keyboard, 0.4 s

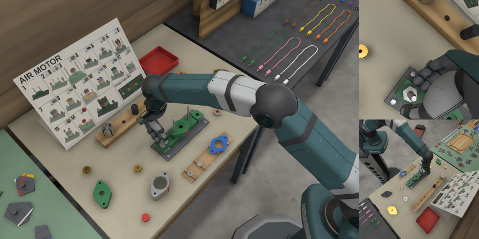R -61 899 549, 41 80 -44, -55 60 58, 40, tips 17 19 125, 22 74 125, 4 74 126. Base. Camera 964, 0 82 58, 100 0 0

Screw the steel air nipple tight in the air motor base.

> a2 s4 q47 z3 thumb 0 1 0 index 0 -1 0
